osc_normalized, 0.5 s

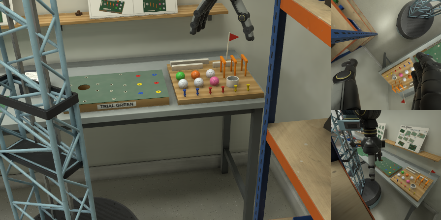R 309 -494 390, 0 0 -100, -1 100 0, 152, tips 0 -91 176, 30 89 178, 0 89 178, -30 89 178. Base. Camera -861 -1033 832, 73 48 -50, 53 -85 -3

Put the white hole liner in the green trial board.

[0.518, 0.153, -0.379, 0.008, -0.001, 0.078, -0.61, 0.000, 0.083, 0.002, 0.000, -0.108, 0.001, 0.000, -0.108, 0.001, 0.000, -0.108, 0.001, 0.000, 0.000, 0.000]
